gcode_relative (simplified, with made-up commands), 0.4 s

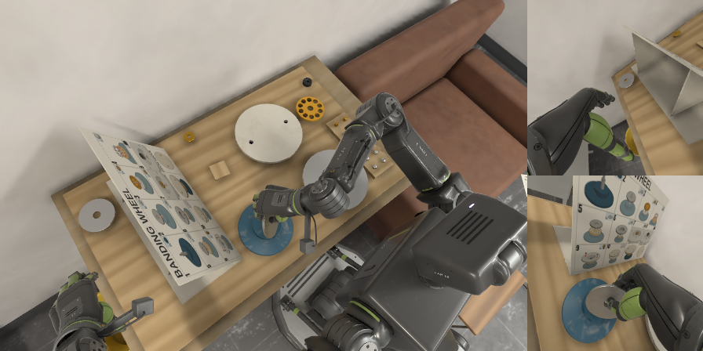R 363 143 123, 0 0 -100, 86 50 0, 2, tips 17 38 122, 21 54 124, 4 56 125, -12 68 121, -28 56 110. L 449 522 220, 0 -1 -100, -100 9 0, 96, tips 15 12 123, 21 -106 124, 4 -106 125, -13 -107 122, -28 -104 102. Base. Camera 252 355 904, 24 -34 -91, -70 -71 8

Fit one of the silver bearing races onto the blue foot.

T1 G91 G1 X3.1 Y2.3 Z1.2 A-5.1 B7.6 C-0.3 S0.0
T1 M100 (thumb) 0.0 2.3 -1.1
T1 M100 (index) -0.3 -1.4 -0.3
T1 M100 (middle) -0.2 -2.9 -0.3
T1 M100 (ring) 0.0 -2.7 0.3
T1 M100 (little) -0.1 -1.0 0.2
